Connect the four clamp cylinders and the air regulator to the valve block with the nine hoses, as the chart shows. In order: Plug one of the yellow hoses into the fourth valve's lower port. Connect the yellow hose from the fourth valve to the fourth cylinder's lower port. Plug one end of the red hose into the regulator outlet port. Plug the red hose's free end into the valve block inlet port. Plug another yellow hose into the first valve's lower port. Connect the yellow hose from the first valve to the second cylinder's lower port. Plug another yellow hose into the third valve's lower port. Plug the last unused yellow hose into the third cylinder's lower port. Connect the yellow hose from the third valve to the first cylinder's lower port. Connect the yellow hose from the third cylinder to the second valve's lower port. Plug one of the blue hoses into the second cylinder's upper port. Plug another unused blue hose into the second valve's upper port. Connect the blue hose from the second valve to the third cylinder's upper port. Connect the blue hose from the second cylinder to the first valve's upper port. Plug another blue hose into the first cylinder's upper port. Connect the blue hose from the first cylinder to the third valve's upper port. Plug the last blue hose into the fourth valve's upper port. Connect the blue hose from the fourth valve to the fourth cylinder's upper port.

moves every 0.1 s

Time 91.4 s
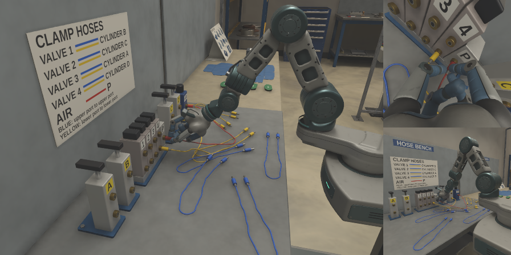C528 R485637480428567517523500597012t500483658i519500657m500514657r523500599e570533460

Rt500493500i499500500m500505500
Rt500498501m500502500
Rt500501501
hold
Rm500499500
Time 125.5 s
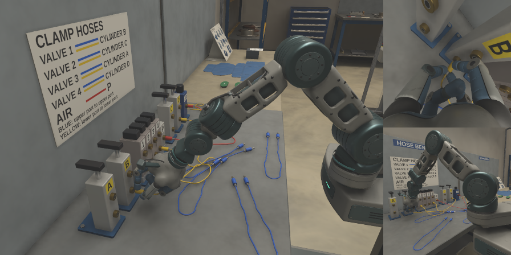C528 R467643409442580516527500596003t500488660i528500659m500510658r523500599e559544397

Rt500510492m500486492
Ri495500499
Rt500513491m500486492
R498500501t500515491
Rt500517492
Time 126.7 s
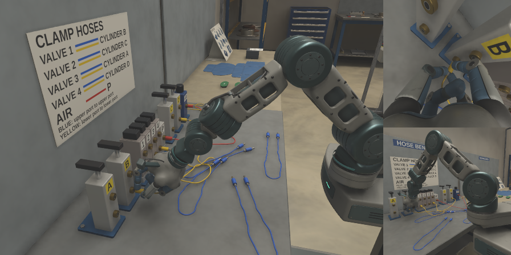C528 R467642409442580516527500596002t500491658i527500660m500512659r523500599e559544397

R492499503
R491499503t500499499
R491499504
R490500504t500499498
R490500503t500503497m500487493
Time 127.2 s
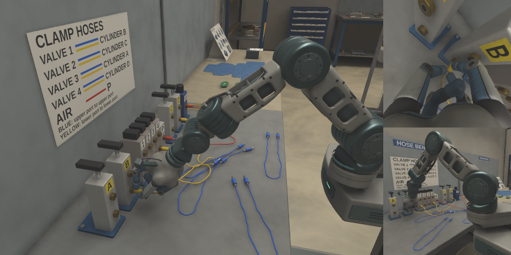C528 R465642410442580516527500596003t500487658i527500659m500509657r523500599e558544398

R491500503t500507496m500489494
R491500503t500510496
R490500503
hold
Rt500503500
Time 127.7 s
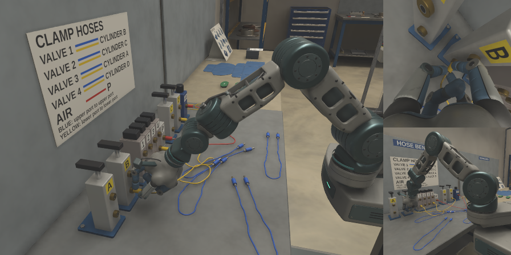C528 R465642410442580516527500596003t500488658i527500659m500510658r523500599e557545398

Rt500505500
Rt500507499
Rt500510497
R492499503t500511495
R496499503t500511493
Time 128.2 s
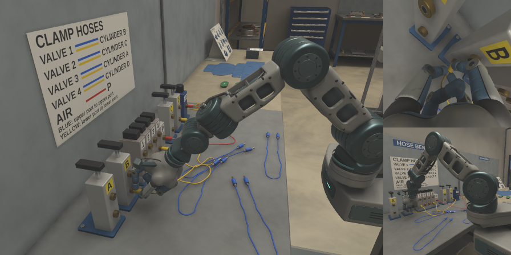C528 R465642409443580516527500596002t500490659i527500659m500512658r523500599e558544398

R499500502
R502500502
R503499501
hold
Rt500501499m500487493
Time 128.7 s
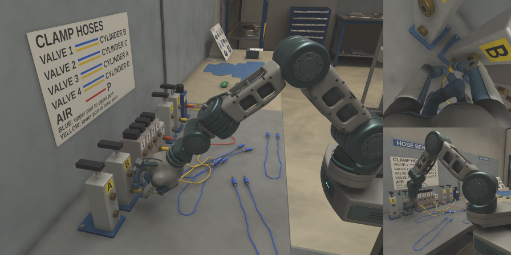C528 R465642410442579516527500596003t500490658i526500659m500512658r523500599e558544397

Rm500489494
Rt500503497m500490494
Rt500493498i501500500m500506500
Rt500491498
Rt500491498m500506500
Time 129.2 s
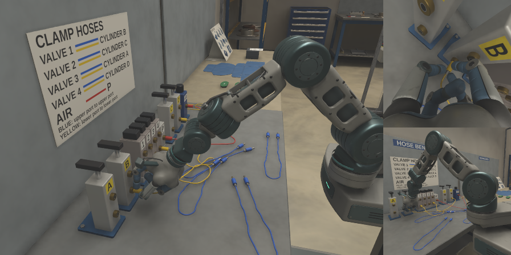C528 R466642410442580516527500596012t500482657i527500659m500514657r523500599e559544397

Rt500495501i499500500m500506501
Rt500499502m500503501
R500500500t500501502m500501501
Rt500502501m500499500
hold
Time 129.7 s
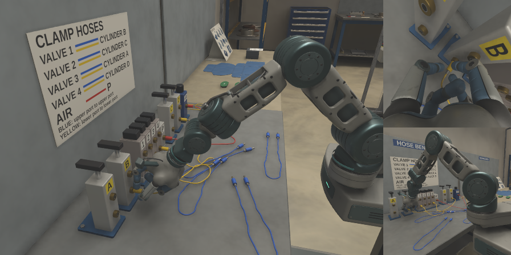C528 R466642410442580516527500596019t500479659i527500660m500517658r523500599e559544397

hold
hold
R506489499
R513477500501498500500e521487497
R522467513504493497500t500501500
R529467529508488494500t500502500
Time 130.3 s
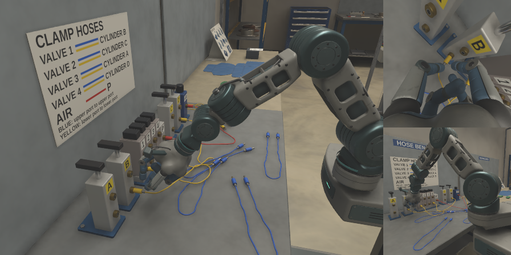C528 R473632413442580516520495598018t500480659i526500659m500517658r523500599e566538398

R530474545510483491500t500502499
R530482552512479489500t500502499m500500499
R528488556512477488500
R527491558511477488500m500501500
R527493559511476489500
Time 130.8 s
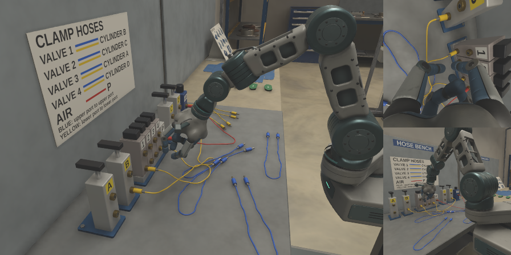C528 R488624440452587513480475595016t500482658i526500659m500517657r523500599e577530411

R527494559511476489500
R526495559510475489500
R525495560509475490500
R526496560508475490500
R527497559508475490500
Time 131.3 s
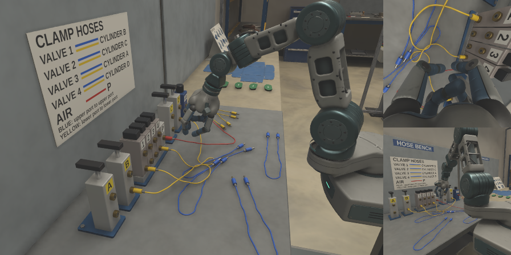C528 R502621470464593509436468570017t500482658i526500659m500518658r523500599e578528426

R526498558507474490500
R525499559507474490500
R526500559506473491500e494507537
R526501558505473491500
R526502557505473492500
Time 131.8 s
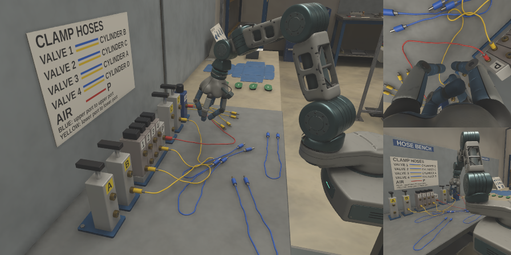C528 R516621501476597505407476527017t500482658i526500659m500518658r523500599e576530446

R526503558504473492500
R526504558504473492500
R525505557503473492500
R525506557502473493500
R526506558502473493500
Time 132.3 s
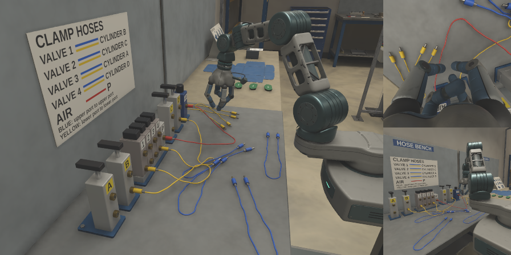C528 R530624531488599501403489478017t500482658i526500659m500518658r523500599e575537470

R526507558502473493500
R525508556501472493500
R525510556500472494500
R525512557499473494500
R525515556498474494500
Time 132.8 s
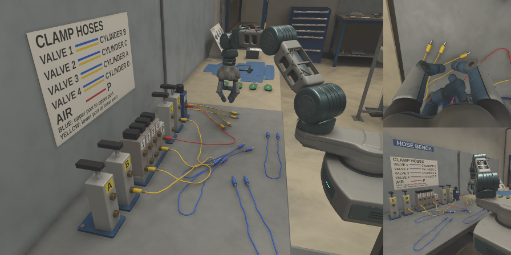C528 R544629561501600497425499434017t500482658i526500659m500518658r523500599e575551497

R522519553498475495500e503547549
R516525538499481497500e502541536
R509529521500489498500e502528521
R503525508501495499500e499516509
R500518503
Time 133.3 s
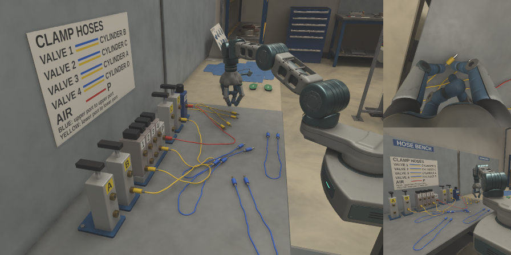C528 R550641575506600495443499418017t500482658i526500659m500518658r523500599e577569514

R500510501
hold
hold
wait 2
Ri506500499
hold
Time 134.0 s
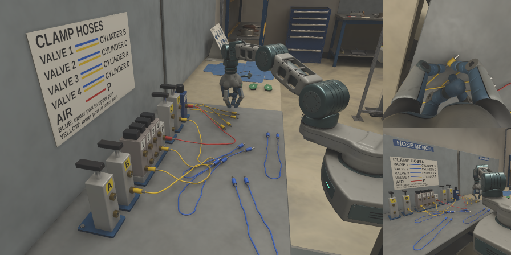C528 R550643575506600496443500418017t500482658i527500659m500518658r523500599e577570513

Ri506500499
Ri506500499
Ri506500499
Ri507500499
Ri506500500
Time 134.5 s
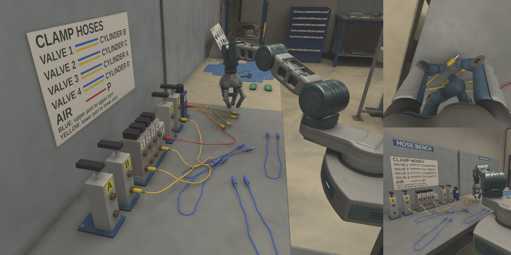C528 R550643575506600496443500418017t500482658i537500658m500518658r523500599e577570513

Ri504500500
hold
hold
R500505500
R501511499
R501516499500501499500
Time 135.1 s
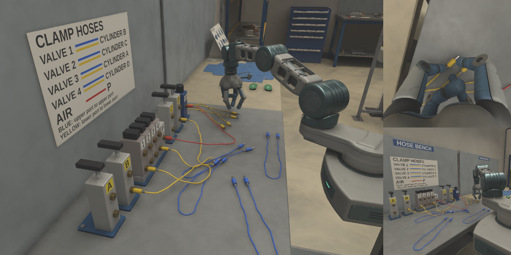C528 R551645575506600496443500418017t500482658i541500658m500518658r523500599e577570513

R501517499
R500514500
R500509500
R500505500
R500504500
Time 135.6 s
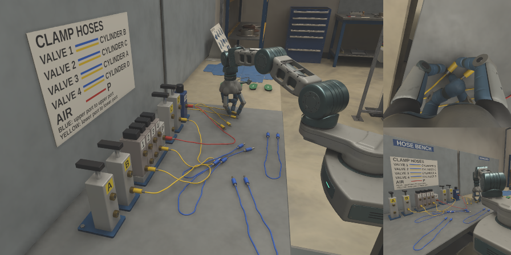C528 R551651575507600496442501418017t500482658i541500658m500518658r523500599e576573514

hold
hold
Rt500506500m500494500
Ri500500499
Rm500493499
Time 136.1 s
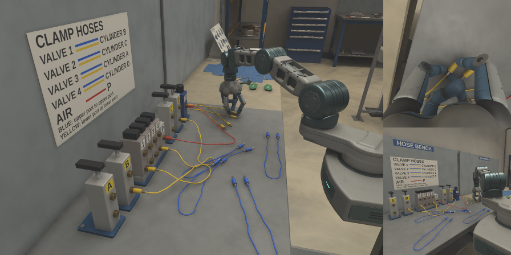C528 R551652575507600496442501418009t500486658i541500657m500514658r523500599e576573514

Rt500502500m500493499
Ri499500501m500491497
Rt500502499m500490496
Rt500504498i498500502m500488494
Rt500506497m500488493
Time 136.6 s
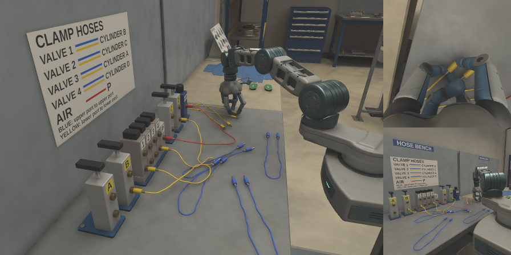C528 R551651575507600496442501418004t500486658i541500658m500509657r523500599e576573514

Rt500508496
Rt500510495
hold
R500502501500500501500
hold
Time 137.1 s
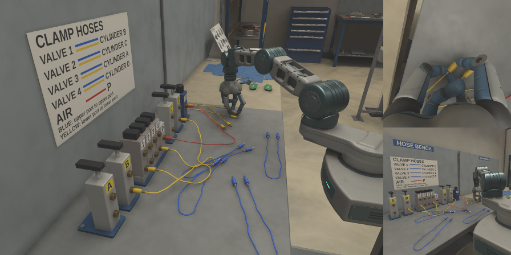C528 R551651575507600495442500418003t500487658i540500658m500509657r523500599e576573514

hold
hold
Rt500502499i501500498m500496497
R499500501t500503499i502500498m500495497
R500497501t500504499i503500498m500493496
